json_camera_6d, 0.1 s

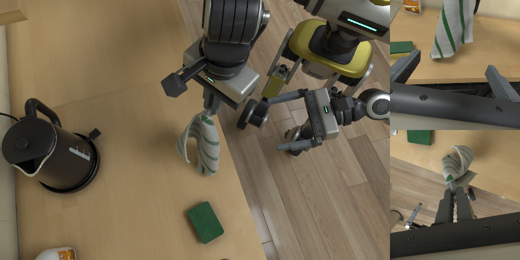R 33 -47 504, -5 42 91, -76 -61 24, 7. L 197 -16 648, -94 19 29, -8 -92 38, 110. Camera 1706, 0 -34 -94
{"right": {"position": [0.033, -0.047, 0.504], "rotation": [-0.652, 0.674, -0.347, -0.757, -0.606, 0.244], "gripper": 0.007}, "left": {"position": [0.197, -0.016, 0.648], "rotation": [-0.338, -0.335, -0.879, -0.075, -0.922, 0.380], "gripper": 0.110}}

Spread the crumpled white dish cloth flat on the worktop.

{"right": {"position": [0.032, -0.051, 0.498], "rotation": [-0.645, 0.676, -0.357, -0.763, -0.600, 0.241], "gripper": 0.005}, "left": {"position": [0.196, -0.014, 0.647], "rotation": [-0.310, -0.302, -0.901, -0.102, -0.932, 0.347], "gripper": 0.110}}
